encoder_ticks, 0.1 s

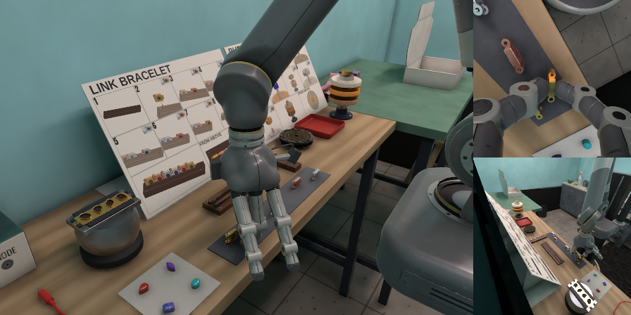R joints 8 15 36 133 -17 44 -126, 379 177 34, -9 6 -99, -82 56 11, 4, tips 0 -15 175, 30 121 160, 0 12 177, -30 121 160. Torso joints 705. Camera 79 600 473, 54 -69 -48, -79 -61 0
2139,2223,2453,3557,1855,2552,611,4,0,-15,175,30,121,160,0,12,177,-30,121,160,705

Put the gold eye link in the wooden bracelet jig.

2142,2217,2456,3556,1858,2558,605,0,0,-7,172,30,113,166,0,1,172,-30,113,166,705
